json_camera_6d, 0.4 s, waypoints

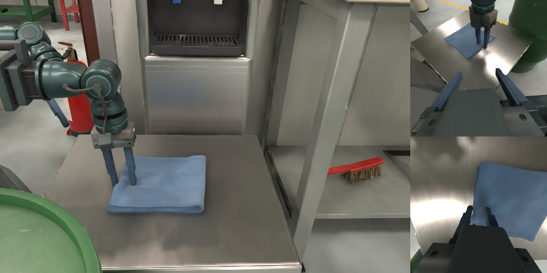R -182 98 723, 4 85 52, 100 -5 1, 30. L -305 -52 800, 55 83 -10, -67 37 -64, 80. Camera 909, 3 -85 -52
{"right": {"position": [-0.182, 0.098, 0.723], "rotation": [-0.038, -0.518, 0.854, 0.998, -0.054, 0.012], "gripper": 0.030}, "left": {"position": [-0.305, -0.052, 0.800], "rotation": [0.496, -0.415, -0.762, -0.674, 0.369, -0.640], "gripper": 0.080}}

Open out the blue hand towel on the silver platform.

{"right": {"position": [-0.183, 0.098, 0.724], "rotation": [-0.039, -0.516, 0.856, 0.999, -0.043, 0.019], "gripper": 0.027}, "left": {"position": [-0.305, -0.052, 0.800], "rotation": [0.497, -0.414, -0.762, -0.674, 0.369, -0.640], "gripper": 0.080}}
